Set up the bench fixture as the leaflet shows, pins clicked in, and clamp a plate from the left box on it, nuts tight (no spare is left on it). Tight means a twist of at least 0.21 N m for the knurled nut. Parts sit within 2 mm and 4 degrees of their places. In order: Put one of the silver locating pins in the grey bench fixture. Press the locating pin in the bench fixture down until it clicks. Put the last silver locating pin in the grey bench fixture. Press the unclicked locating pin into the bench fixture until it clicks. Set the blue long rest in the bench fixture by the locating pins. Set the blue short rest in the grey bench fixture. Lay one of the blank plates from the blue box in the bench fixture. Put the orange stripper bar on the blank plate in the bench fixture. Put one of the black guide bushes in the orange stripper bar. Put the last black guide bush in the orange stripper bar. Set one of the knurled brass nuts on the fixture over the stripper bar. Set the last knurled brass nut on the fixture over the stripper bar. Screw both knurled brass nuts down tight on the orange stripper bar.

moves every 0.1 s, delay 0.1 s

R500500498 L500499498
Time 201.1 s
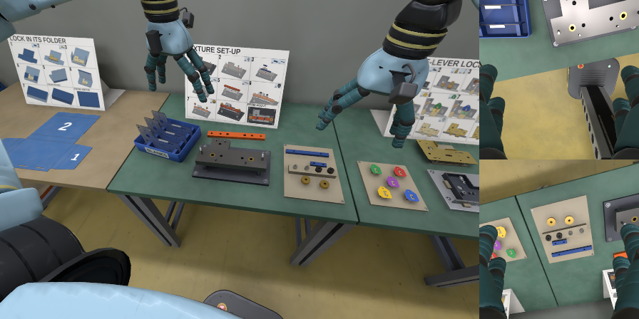C550 R556561321500600500406500535111t519434631i519566631m481566631r481434631e597519257 L465560354500600500594500465112t519566631i519434631m481434631r481566631e410519302 E521550

R500497499 L500496498
R501489499e499491501 L500489498e502491501
R501480499e499482501 L501480499e502482501
R501474498e500475501 L501474499e502474501
R500474497e500474501 L501474498e501472501
R500479498e500478501 L500478498e501477501
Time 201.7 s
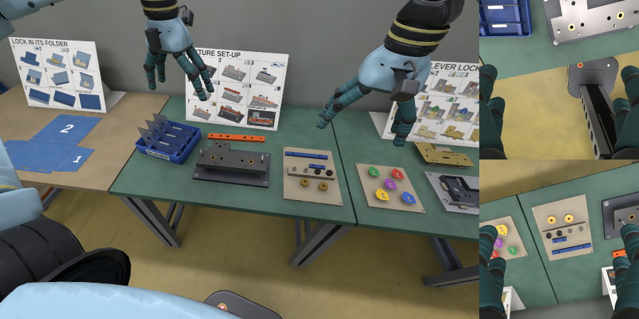C550 R556560321500600500407500535111t519434631i519566631m481566631r481434631e597517257 L465559354500600500594500465112t519566631i519434631m481434631r481566631e410517302 E521550

R500487499
hold
hold
hold
R501499498
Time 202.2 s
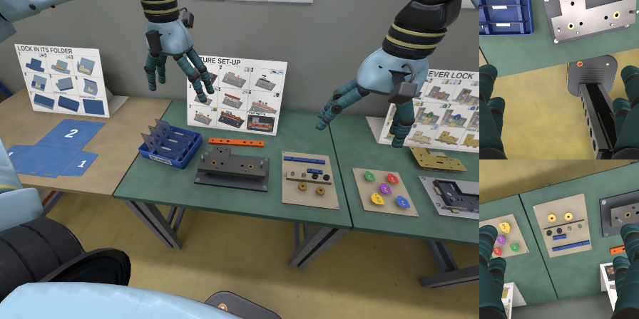C550 R556561321500600500407500535111t519434631i519566631m481566631r481434631e597519258 L465560354500600500594500465112t519566631i519434631m481434631r481566631e410519303 E521550

hold
hold
B503503503
B511510510
B522519519
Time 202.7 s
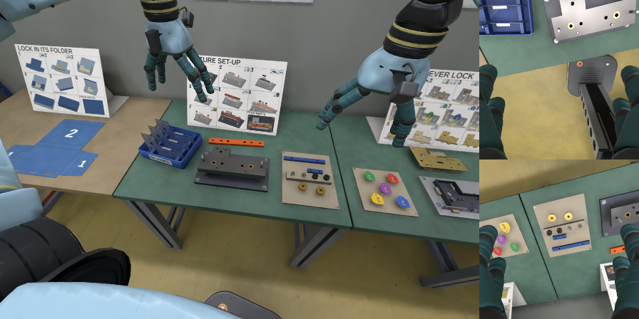C550 R556560321500600500406500535111t519434631i519566631m481566631r481434631e597519258 L465559354500600500594500465112t519566631i519434631m481434631r481566631e410519303 E521550

B532528528
B540536535
B545541540
B547543541
B545541540
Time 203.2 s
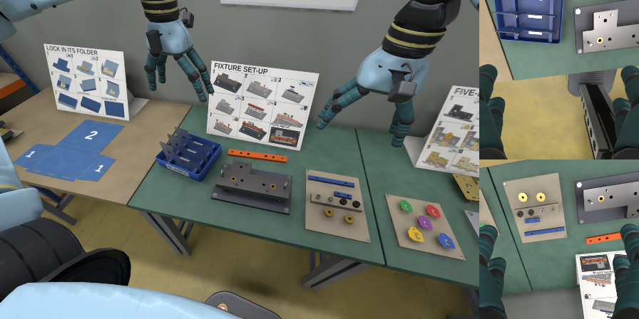C550 R556561321500600500407500535111t519434631i519566631m481566631r481434631e596519258 L465560354500600500594500465112t519566631i519434631m481434631r481566631e410519303 E521550

B541537537
B534531531
B525523522
B514512512
hold
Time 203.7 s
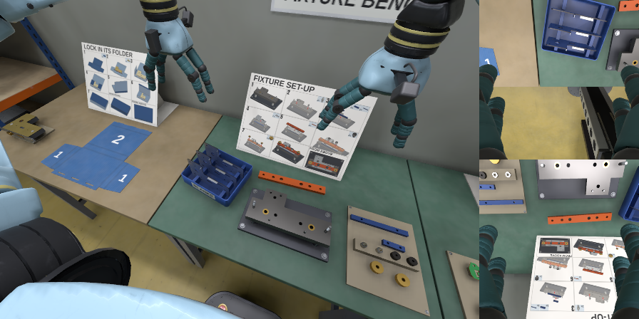C550 R556560320500600499407501535111t519434631i519566631m481566631r481434631e597518258 L465560353500600500594500465112t519566631i519434631m481434631r481566631e409519302 E521550

hold
hold
hold
hold
hold
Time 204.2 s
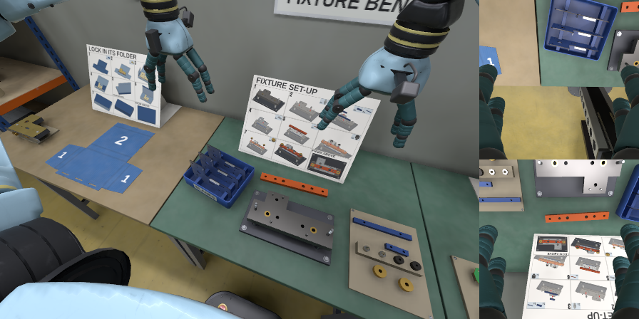C550 R556560321500600500406500535111t519434631i519566631m481566631r481434631e597519259 L465559354500600500594500465112t519566631i519434631m481434631r481566631e409519303 E521550

hold
hold
hold
hold
hold
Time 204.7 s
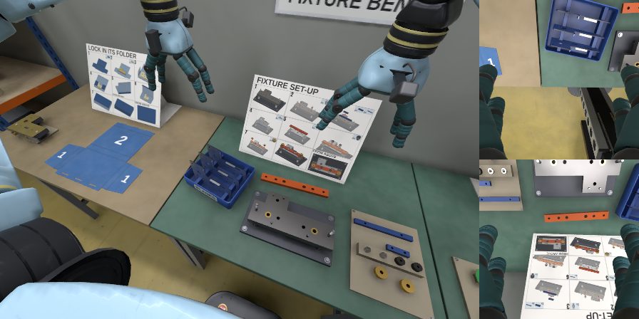C550 R556560321500600500407500535111t519434631i519566631m481566631r481434631e597519258 L465559354500600500594500465112t519566631i519434631m481434631r481566631e410519303 E521550

E498501
E482507
E455518
E429528
E420532
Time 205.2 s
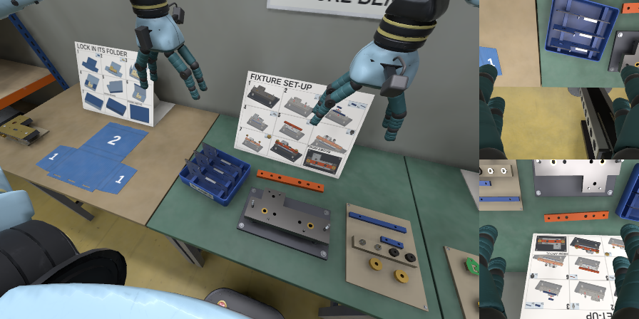C551 R551560324500600500405500530111t519434631i519566631m481566631r481434631e595518263 L458559352500600500595500470112t519566631i519434631m481434631r481566631e406518297 E518551

E434526
hold
hold
hold
hold
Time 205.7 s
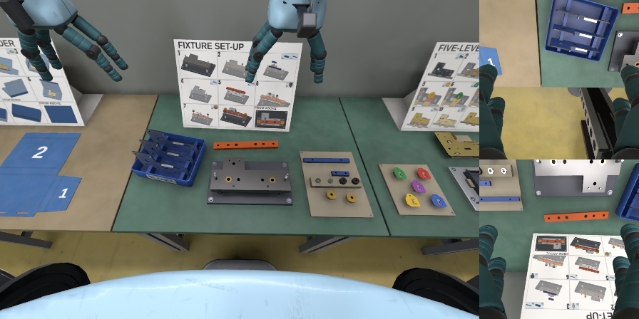C558 R520558337500600500400500500111t519434631i519566631m481566631r481434631e581516292 L424557335500600500600500500112t519566631i519434631m481434631r481566631e390516268 E500558

hold
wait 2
R506501497500494501500t500512500i500488500m500488500r500512500 L502498496500493500500t500488500i500512500m500512500r500488500
R511505494500488501500 L504499493500485500500
R519518491500479502500t500511500i500489500m500489500r500511500 L506507490500476500500t500489500i500511500m500511500r500489500
R525533488501472502500t500510499i500490499m500490499r500510499 L508518487500470500500t500489499i500510499m500510499r500490499
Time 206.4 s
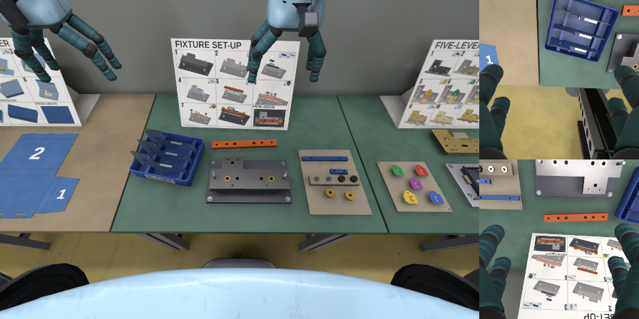C558 R521558336500600500400500494098t519443632i519558632m481558632r481442632e583517292 L423556334500600500600500507099t519557632i519442632m481442632r481558632e390516267 E500558

R531546487501466503500t500511500i500490500m500490500r500510500e539526492 L509529486500465500500t500489500i500511500m500511500r500489500e490512496
R534553486501462503500t500511500i500489500m500489500r500511500e541529489 L509535485500462500500t500489500i500511500m500511500r500489500e489515496
R535556485501460503500t500512500i500489500m500489500r500511500e540531486 L508539485500461500500t500488500i500512500m500512500r500488500e489519498
R535557484502459503500t500511500i500489500m500489500r500511500e538532483 L508539484500460500500t500488500i500511500m500511500r500489500e489520498
R534557484502459503500t500512500i500489500m500489500r500511500 L508539484500460500500t500488500i500511500m500511500r500489500e490522499
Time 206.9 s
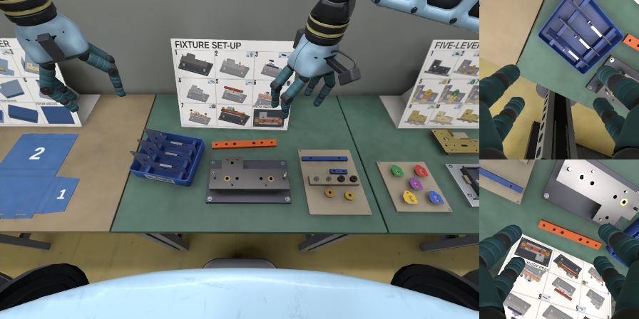C558 R531574333496600500411497454071t519457631i519545631m481545631r481455631e598527289 L426566330500600500587500549071t519543631i519455631m481455631r481545631e386521264 E500558

R534557484503460503500t500512500i500489500m500489500r500511500 L509539484500460500500t500488500i500512500m500512500r500488500e491521499
R534557484503460502500t500512500i500488500m500488500r500512500 L508539485500460500500t500488500i500512500m500512500r500488500e492519499
R535557484503460502500t500511500i500488500m500488500r500512500 L508539485500460500500t500495500i500512500m500512500r500488500e493519500
R534556485503460502500t500506500i500488500m500488500r500512500 L508538485500461500500t500495500i500506500m500506500r500494500e494518500
R532553485504462503500t500504500i500494500m500494500r500506500 L508536485500464500500i500506500m500506500r500494500e495515500
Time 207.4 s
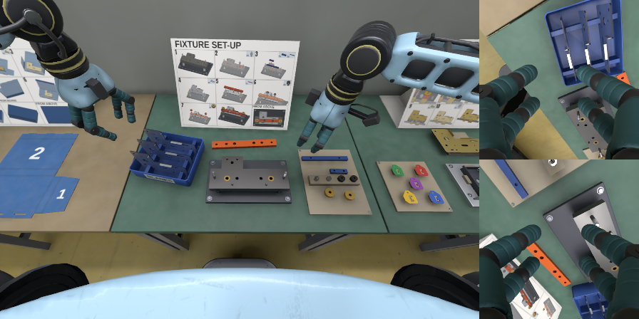C558 R547601326491600500458496410033t519477631i519527632m481527632r481473632e612540279 L430585323500600500541500591034t519523631i519474631m481474631r481527631e382529263 E500558

R527544488504469502500t500503499i500496499m500496499r500504499 L506530488500470499500t500493499i500508498m500508498r500492498
R520533490503477502500t500501500 L504523491500477499500t500499500i500502500m500502500r500498500
R512520494502486501500 L502514494500486499500i500501500m500501500r500499500
Ri500499500m500499500r500501500
Li500499500m500499500
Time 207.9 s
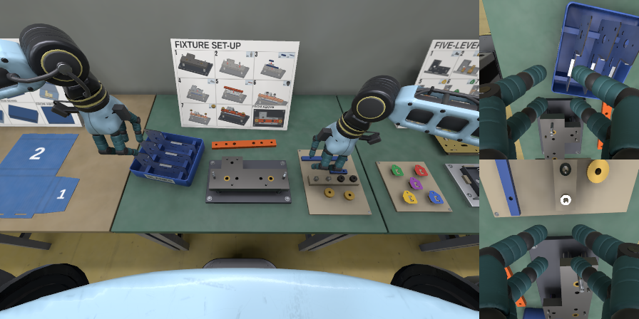C558 R557618322488599500497500400022t519481631i519520631m481520631r481480631e619547271 L432596319500600500502500600023t519519631i519480631m481480631r481520631e380534263 E500558

hold
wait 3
R500499498 L500499498
hold
hold
R500499499
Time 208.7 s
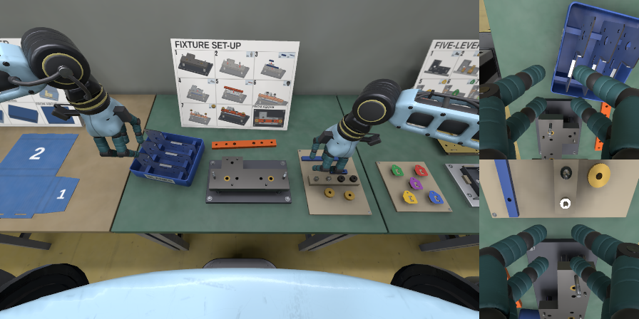C558 R558619321488599500501500400022t519481631i519519631m481519631r481481631e619548270 L432597319500600500499500600025t519521631i519479631m481479631r481520631e380535263 E500558

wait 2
R500512497
R500526495
R500541492500500499500
R500547492
R500544494
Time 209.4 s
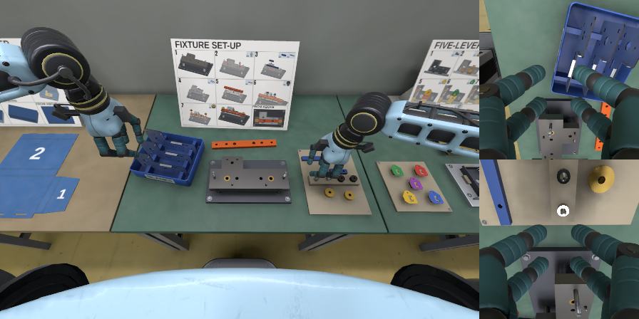C558 R557628320488599500501500400022t519481631i519519631m481519631r481481631e619550271 L432597319500600500499500600025t519521631i519479631m481479631r481520631e380535263 E500558

R500534496
R500520498
R500509498
hold
R500500499
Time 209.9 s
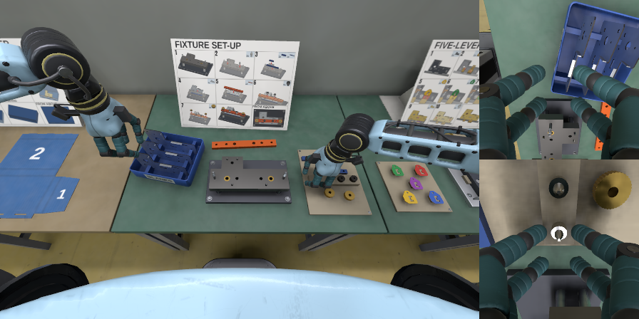C558 R557639319488599500501500400022t519481631i519519631m481519631r481481631e617554273 L432597319500600500499500600025t519521631i519479631m481479631r481520631e380535263 E500558

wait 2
Rt500506500i500495500m500495500r500505500
hold
Rt500506500
Rt500501500i500495500m500495500r500505500
Rt500505498i500495498m500495498r500505498
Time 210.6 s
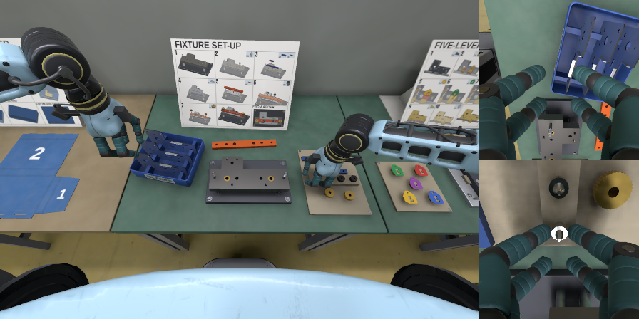C558 R557639319488599500501500400014t519485632i519515631m481515631r481485631e617554273 L432597319500600500499500600025t519521631i519479631m481479631r481520631e380535263 E500558

Rt500509496i500488495m500490496r500510496
Rt500512495i500484493m500487494r500513494
Rt500512495
Rm500493497r500507497
hold
R500496499
R500489499
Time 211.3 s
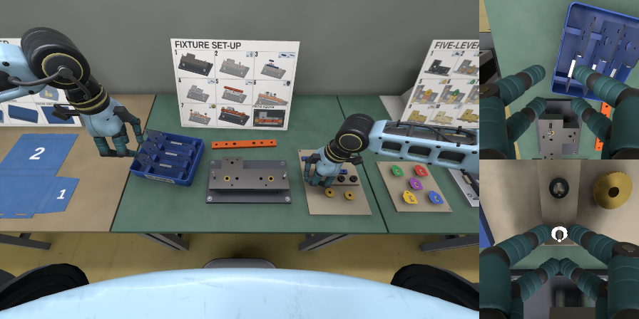C558 R557639319488599500501500400013t519486631i519515631m481506628r481494628e617554273 L432597319500600500499500600025t519521631i519479631m481479631r481520631e380535263 E500558

R500480499e501491499
R499472498t500511496i500485494m500493497r500508497
R494468498i500484493m500492497
R485464497
R475462497
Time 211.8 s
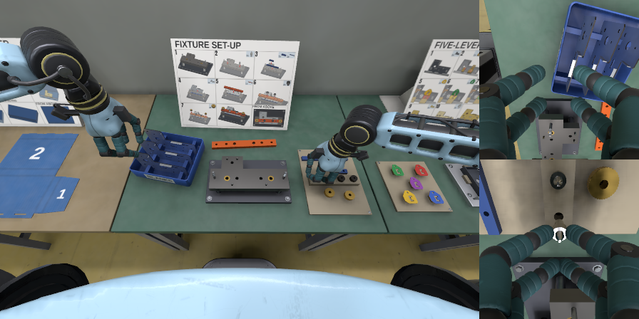C558 R557631319488599500500501400009t519488631i519513631m481506628r481494628e618551272 L432597319500600500499500600025t519521631i519479631m481479631r481520631e380535263 E500558

R467460496
R459462494t500510496i500485494m500493497r500507497
R453467493i500486494m500494497r500506497
R449475492t500509496e472486533
R448483492m500495497r500505497
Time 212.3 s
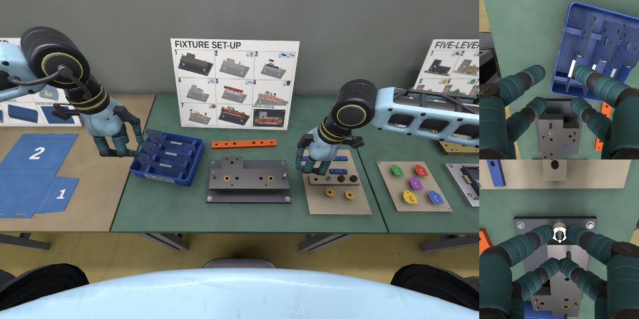C558 R545617318489599500501501400009t519488631i519513631m481506628r481494628e614546278 L432597319500600500499500600025t519521631i519479631m481479631r481520631e380535263 E500558

R450492493
R454500493
R462510494t500510496i500484493m500493496r500507496 L501499499
R473521495m500492496r500508496
R485527497
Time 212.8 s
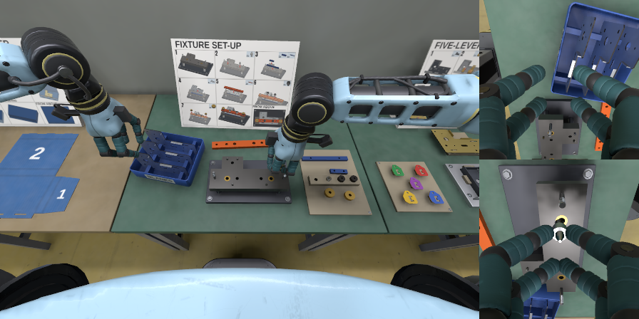C558 R523613315489599500501500400009t519488631i519513631m481506628r481494628e601544291 L432597319500600500499500600025t519521631i519479631m481479631r481520631e380535263 E500558

R493528498
R499522499e496508503
hold
R501505498
Rt500507498i500488496m500497499r500503499
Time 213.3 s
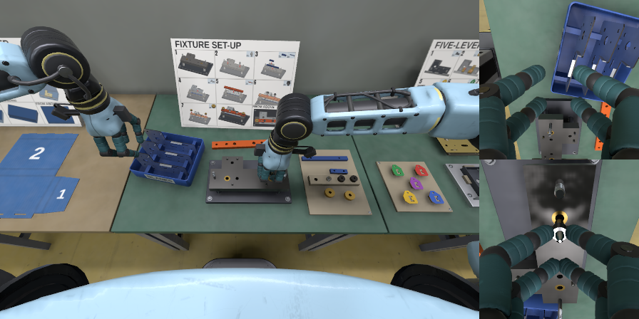C558 R519623314489599500501500400009t519488631i519513631m481506628r481494628e596548295 L432597319500600500499500600025t519521631i519479631m481479631r481520631e380534263 E500558

Rt500504499i500493498m500501501r500499501
R501500499
Ri500492497
Ri500492497
Ri500493497m500501500r500499500
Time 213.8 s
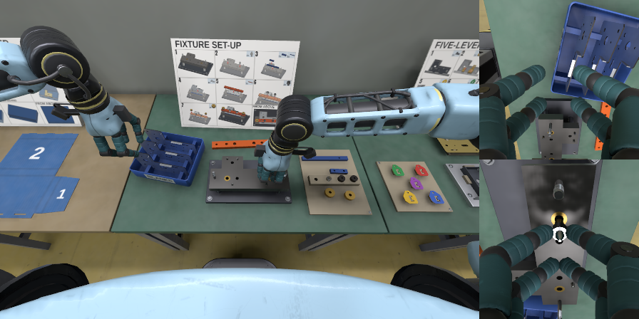C558 R519623314488599500501500400010t519487631i519514631m481507629r481493629e597548295 L432597319500600500499500600025t519521631i519479631m481479631r481520631e380534263 E500558

R502500499
hold
hold
Rm500499500r500501500
Ri500492497
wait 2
R500501499
R501503500
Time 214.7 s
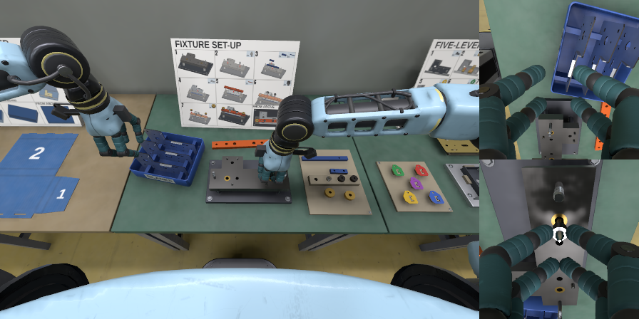C558 R519623314488599500501500400010t519487631i519514631m481508629r481492629e597548294 L432597319500600500499500600025t519521631i519479631m481479631r481520631e380534263 E500558

R501505500
R501505500
R500506499
R500506499
R501506499i500493498m500501500r500499500
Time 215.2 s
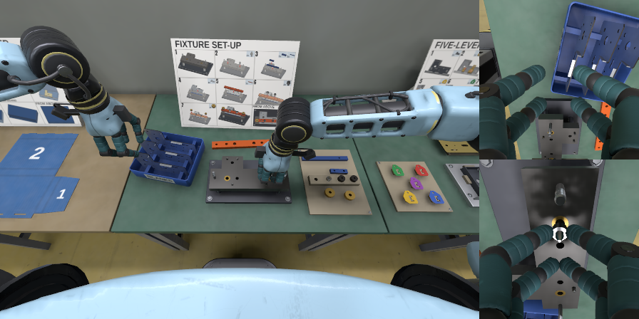C558 R519625314488599500501500400010t519487631i519514631m481508629r481492629e597548295 L432597319500600500499500600025t519521631i519479631m481479631r481520631e380534263 E500558

R501506499
hold
hold
hold
hold
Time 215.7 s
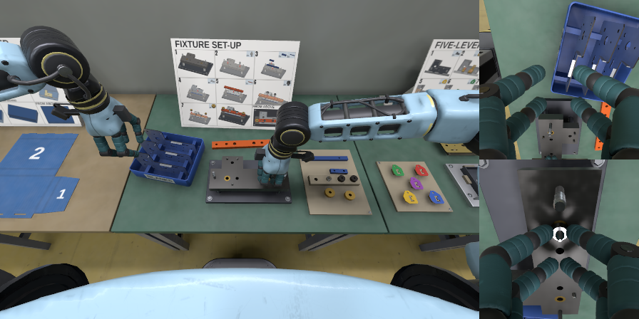C558 R519627314489599500501500400010t519487631i519514631m481508629r481492629e596550295 L432597319500600500499500600025t519521631i519479631m481479631r481520631e380534263 E500558

Rt500502500i500496499
Rt500501500i500500499
Rt500498500i500502500m500502500r500498500
Rt500496499i500504500m500505500r500495500
Rt500494500i500505500m500507501r500493501
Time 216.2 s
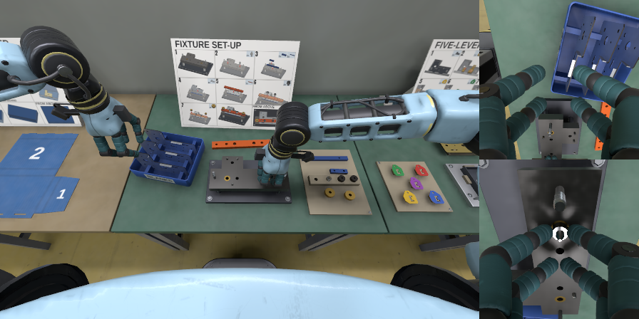C558 R519627314488599500501500400012t519487632i519515631m481509629r481491629e596550295 L432597319500600500499500600025t519521631i519479631m481479631r481520631e380534263 E500558

Rt500495500i500503500m500507501r500493501
Rm500506501r500494501
Rt500499500m500504501r500496501
Rm500503501r500497501
hold
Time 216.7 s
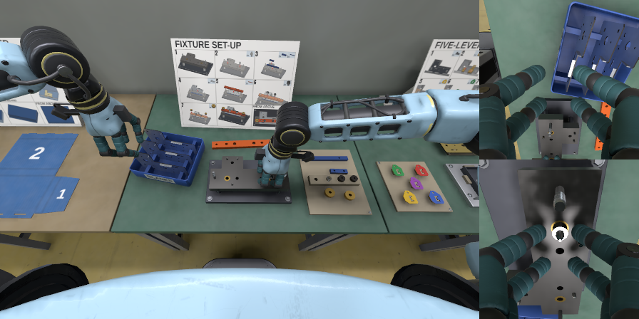C558 R519627314488599500501500400022t519481631i519519631m481518630r481483630e596550295 L432597319500600500499500600025t519521631i519479631m481479631r481520631e380534263 E500558

R500496499
R500490499
R500484497
R501482494
R501484489
R500490485
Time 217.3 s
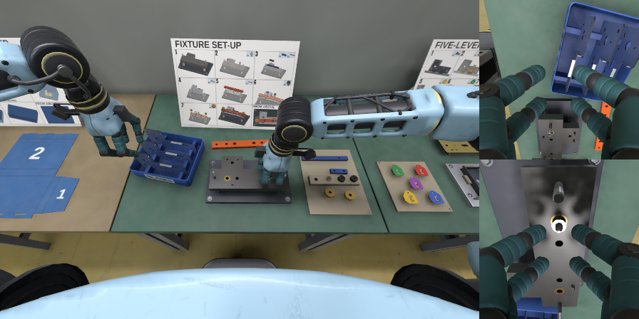C558 R519624314488599500501500400022t519481631i519519631m481519631r481481631e597548294 L432597319500600500499500600025t519521631i519479631m481479631r481520631e380534263 E500558

R499497485
R500505490
R500510495
R501512498
R500510499
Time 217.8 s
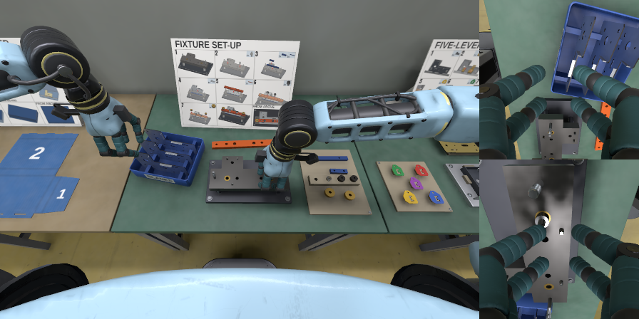C558 R519622309489599500501500400022t519481631i519519631m481519631r481481631e598548294 L432597319500600500499500600025t519521631i519479631m481479631r481520631e380534263 E500558

R501508498
R501507498499500500500
hold
hold
R501499498e500496500
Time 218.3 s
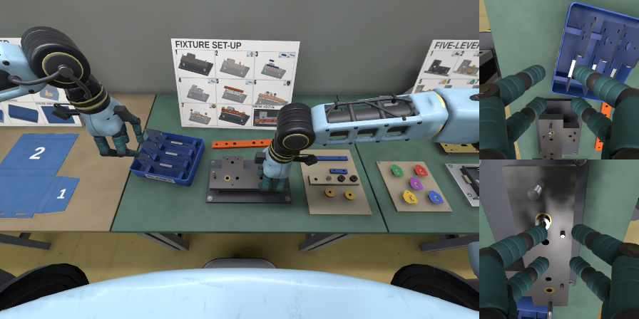C558 R519623310489599501501501400021t518482630i519519631m481519631r481481631e597548295 L432597319500600500499500600025t519521631i519479631m481479631r481520631e380535263 E500558

R501492498
R504483499t500499502
R508475500t500500501
R518475502t500501500
R529481504
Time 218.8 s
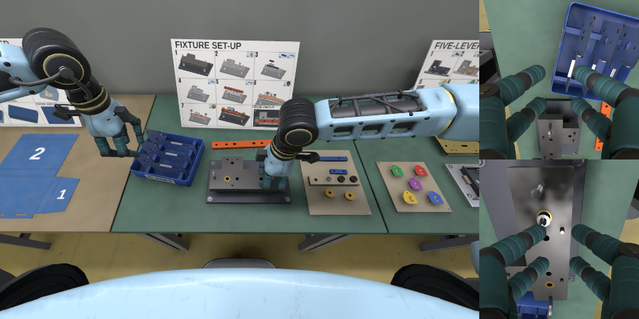C558 R520619309489599500501500400023t518480632i519519631m481519631r481481631e599546293 L432598319500600500499500600025t519521631i519479631m481479631r481520631e380535263 E500558

R544491508t500500499
R555501510
R561509511
R562514510500500500500
R562518510
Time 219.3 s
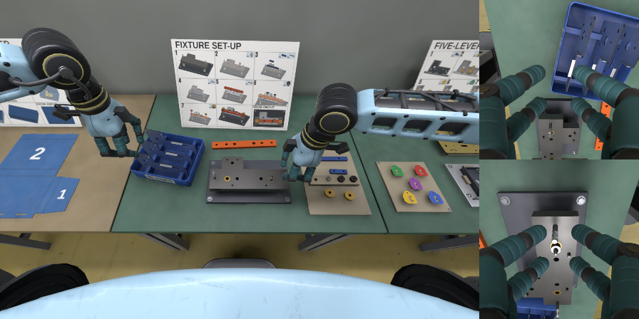C558 R537616313488599500501500400022t518481631i519519631m481519631r481481631e612546281 L432598319501600500499500600025t519521631i519479631m481479631r481520631e380535263 E500558

R561521510
R557522510
R550523508
R537523506
R523523503e503503495
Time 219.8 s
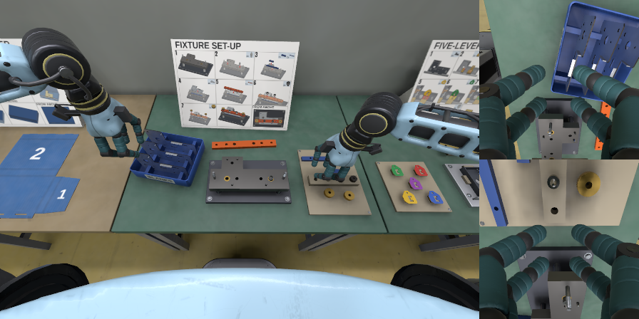C558 R561624318487599500501500400022t518481631i519519631m481519631r481481631e621550266 L432598319500600500499500600025t519521631i519479631m481479631r481520631e380535263 E500558

R511516501e500500501
hold
R501502500
hold
hold
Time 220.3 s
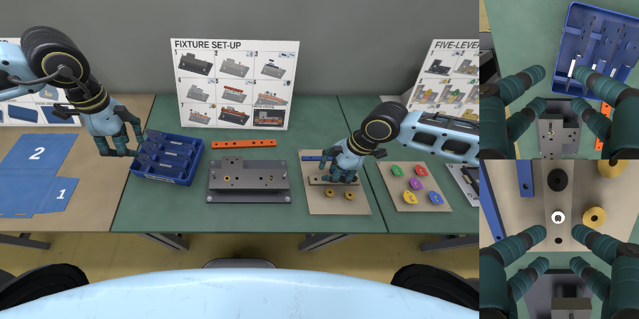C558 R568630319488599500501500400022t518481631i519519631m481519631r481481631e622550265 L432597319500600500499500600025t519521631i519479631m481479631r481520631e380534263 E500558

hold
hold
R499499499
R498499499
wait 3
R500509499
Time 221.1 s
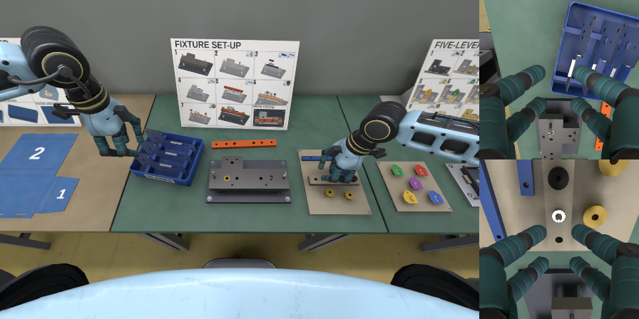C558 R567630319488599500501500400022t518481631i519519631m481519631r481481631e622550265 L432597319500600500499500600025t519521631i519479631m481479631r481520631e380534263 E500558

R500518499
R500525499
R500524499
R500516499
hold
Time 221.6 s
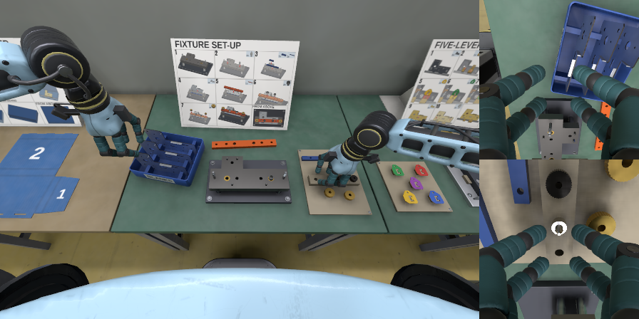C558 R567638319488599500501500400022t518481631i519519631m481519631r481481631e621552267 L432597319500600500499500600025t519521631i519479631m481479631r481520631e380534263 E500558

hold
hold
Rt500505500i500495500m500495500r500505500
hold
Rt500505500i500495500
hold
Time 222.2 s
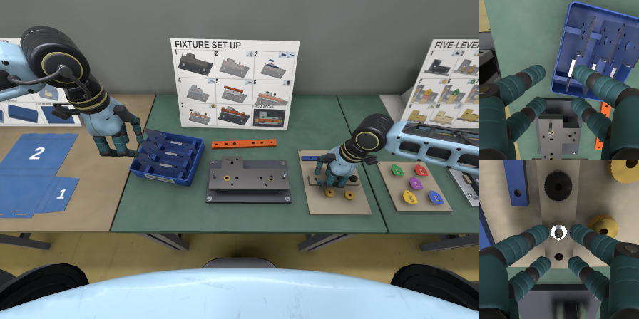C558 R567639319488599500501500400016t518484631i519516631m481516631r481484631e621553268 L432597319500600500499500600025t519521631i519479631m481479631r481520631e380534263 E500558

Rt500504499i500494498m500495498r500505498
Rt500507497i500488495m500489496r500511496
Rt500511495i500483492m500485493r500515493
R500500499
R500498499m500493497r500507497
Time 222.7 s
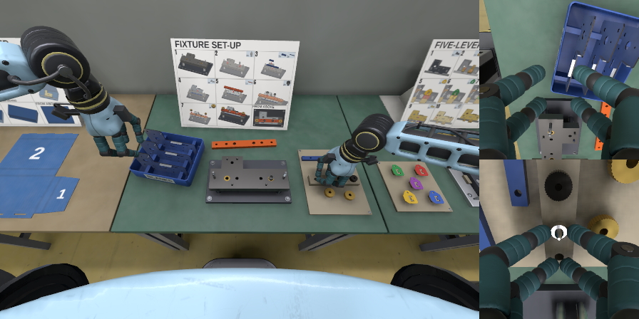C558 R567639319488599500501500400013t518485631i519515631m481506628r481494628e621553267 L432597319500600500499500600025t519521631i519479631m481479631r481520631e380534263 E500558

R500492499
R500483499500501501500
R499472499500502500500m500492497r500508497
R496467498500505500500t500508498i500487495m500494498r500506498
R488467498500515500500t500509497i500486494m500493497r500507497
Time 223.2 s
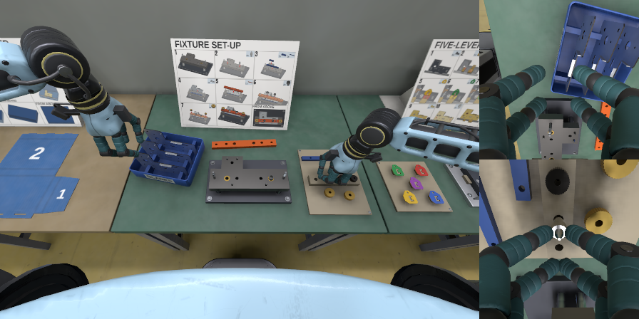C558 R567633319488599500499500400009t518487630i519513630m481506628r481494628e621552266 L432597319500600500499500600025t519521631i519479631m481479631r481520631e380534263 E500558

R479471498500526500500i500485494m500492496r500508496
R471475498499536500500
R466478497499541500500e492492517
R464479497500544500500e488490522
R464480496500545501500
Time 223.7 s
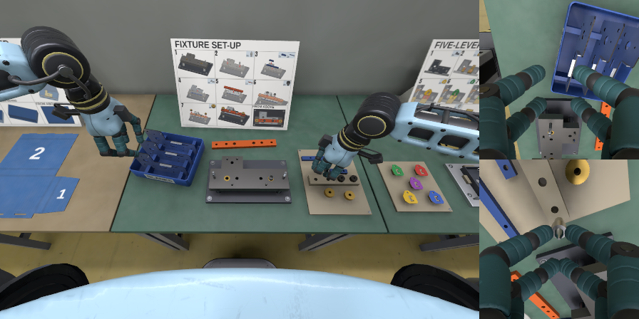C558 R557622319489599505458500409009t518487630i519513630m481506628r481494628e621550268 L432597319500600500499500600025t519521631i519479631m481479631r481520631e380535263 E500558

R464481496500545501500
R464481496500545501500
R464480496500545501500
R464481496500545501500e474490531
R463486496500545501500e471489532
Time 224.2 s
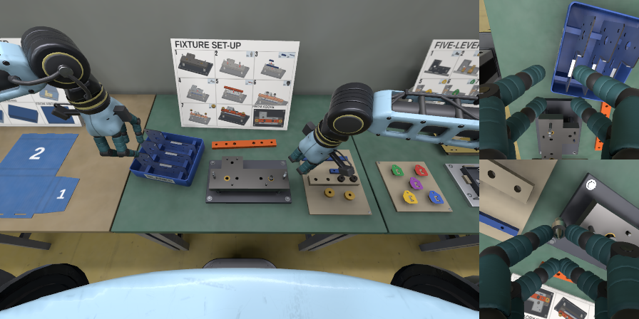C558 R544615317494599510415500448009t518487630i519513630m481506628r481494628e614546278 L432597319500600500499500600025t519521631i519479631m481479631r481520631e380534263 E500558

R464492497499545500500
R464497497499545501500
R464500497500545501500
R464502496500545501500
R464504496500545500500e460499526
